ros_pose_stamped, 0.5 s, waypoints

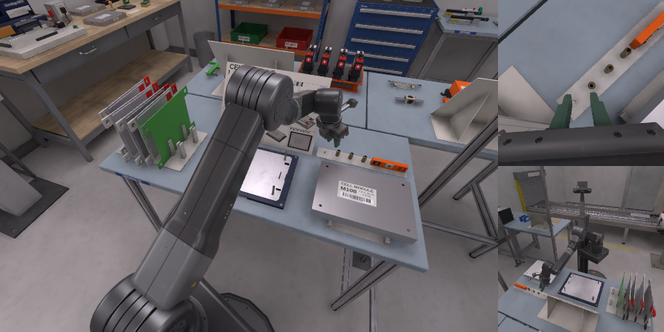R 61 -784 74, -13 -39 -91, -95 32 1, 28. Base. Head -50 48. Camera -120 -65 667, 43 -51 -74, -77 -64 0
pose: {position: {x: 0.0612, y: -0.7840, z: 0.0736}, orientation: {x: 0.572, y: -0.793, z: 0.120, w: 0.171}}
gripper: {position: 0.0280}
base: {forward: 0.0000, left: 0.0000, turn_left: 0.000}
head: {pan: -0.871, tilt: 0.832}

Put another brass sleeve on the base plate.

pose: {position: {x: 0.0317, y: -0.8036, z: 0.0632}, orientation: {x: 0.570, y: -0.794, z: 0.121, w: 0.175}}
gripper: {position: 0.0310}
base: {forward: 0.0001, left: -0.0001, turn_left: 0.001}
head: {pan: -0.860, tilt: 0.833}
